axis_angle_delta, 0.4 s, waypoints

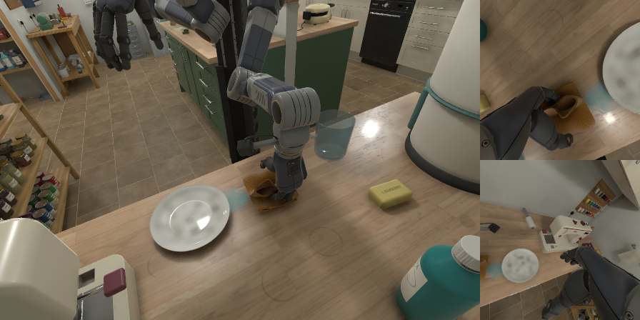R 518 62 366, 0 0 -100, 100 0 0, 96, tips 15 -12 123, 21 106 124, 4 106 125, -13 107 122, -28 104 102. L 503 312 50, -49 -51 -70, -48 -51 71, 63, tips 15 -9 124, 24 -87 126, 6 -88 125, -10 -40 66, -21 -39 59. Camera 917 421 487, -70 -31 -65, -33 94 -10

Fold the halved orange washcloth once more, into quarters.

right rotation: 0.70 -0.71 -0.06 0.1
left position: 1.6 1.5 1.0; rotation: 0.26 -0.34 -0.90 0.2; gripper: 6.2; thumb: 0.0 -0.1 0.0; index: 0.0 0.0 0.0; middle: 0.0 0.2 0.0; ring: 0.0 0.0 -0.1; little: 0.0 0.0 0.0
